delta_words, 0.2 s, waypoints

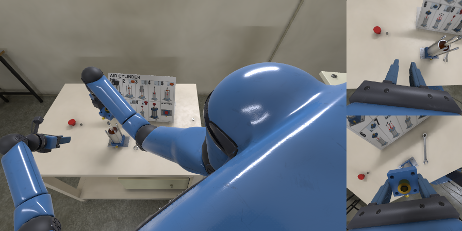R -320 612 504, -6 100 5, 91 7 -42, 66. L -521 670 380, 9 82 56, 99 0 -16, 30. Base. Head -48 52. Camera 877, 0 79 62, 100 0 0

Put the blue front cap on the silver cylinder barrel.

R left 14 down 5 near 15 tipnear 1 ccw 19 tipright 3 close 10 L right 1 B500500500 E500500
